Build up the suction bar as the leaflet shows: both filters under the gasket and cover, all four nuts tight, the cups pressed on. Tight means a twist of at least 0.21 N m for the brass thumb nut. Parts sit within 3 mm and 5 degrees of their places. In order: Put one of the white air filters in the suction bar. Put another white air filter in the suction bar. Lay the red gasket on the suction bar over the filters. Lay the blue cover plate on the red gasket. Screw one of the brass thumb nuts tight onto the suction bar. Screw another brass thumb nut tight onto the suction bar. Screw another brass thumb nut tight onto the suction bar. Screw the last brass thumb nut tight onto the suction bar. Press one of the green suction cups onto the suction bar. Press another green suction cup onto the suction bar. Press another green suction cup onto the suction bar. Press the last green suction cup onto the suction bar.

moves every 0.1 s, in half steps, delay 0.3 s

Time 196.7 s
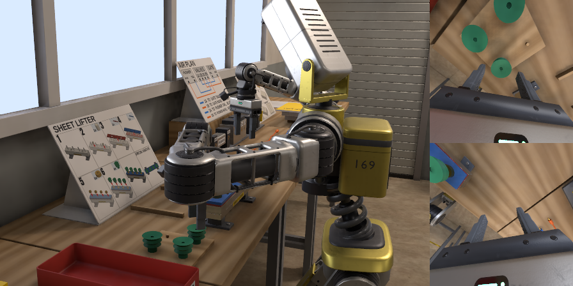C514 R527592642500600499437501577064e590561668 L491618517500600500469500595068e491566444

L502534496
L501528498
L500522500
L501514503
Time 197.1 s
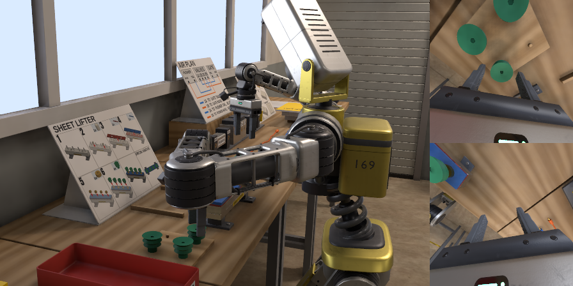C514 R527592642500600499437501577064e590561668 L491622516500600500469500595068e491568444

L501508503
L499504502
hold
L500500500
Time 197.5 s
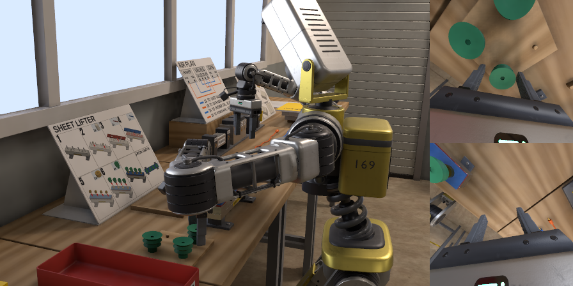C514 R527592642500600499437501577064e590561668 L492628516500600500470500595068e491570444

L500500500500500500471
hold
hold
hold
